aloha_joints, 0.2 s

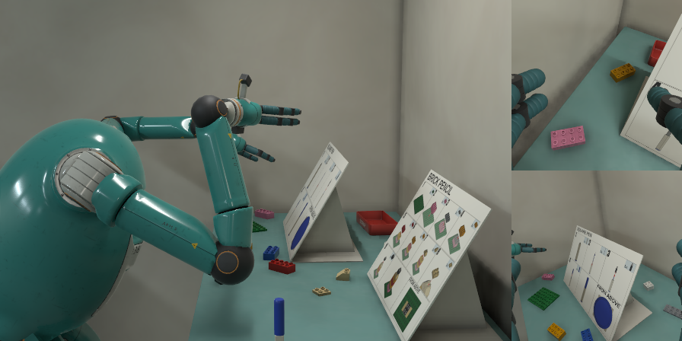R joints 78 31 12 139 64 -88 116, 457 -59 411, 58 81 -7, 80 -58 -12, 126, tips 0 -75 146, 12 74 147, -12 74 147. L joints -28 85 57 124 -138 53 -25, 500 550 213, 82 33 -46, 38 -92 2, 86, tips 0 52 146, 12 -51 147, -12 -51 147. Torso joints 380. Base. Camera 305 -1627 548, 8 98 -17, 100 -8 -1
[-0.486, 1.485, 0.997, 2.156, -2.409, 0.920, -0.443, 0.68, 0.000, 0.052, 0.146, 0.012, -0.051, 0.147, -0.012, -0.051, 0.147, 1.361, 0.541, 0.211, 2.421, 1.117, -1.536, 2.031, 1.00, 0.000, -0.075, 0.146, 0.012, 0.074, 0.147, -0.012, 0.074, 0.147, 0.380, 0.000, 0.000, 0.000]

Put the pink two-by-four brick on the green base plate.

[-0.518, 1.572, 0.884, 2.079, -2.460, 0.923, -0.367, 0.69, 0.000, 0.053, 0.146, 0.012, -0.051, 0.147, -0.012, -0.051, 0.147, 1.361, 0.541, 0.211, 2.421, 1.117, -1.535, 2.030, 1.00, 0.000, -0.075, 0.146, 0.012, 0.074, 0.147, -0.012, 0.074, 0.147, 0.380, 0.000, 0.000, 0.000]
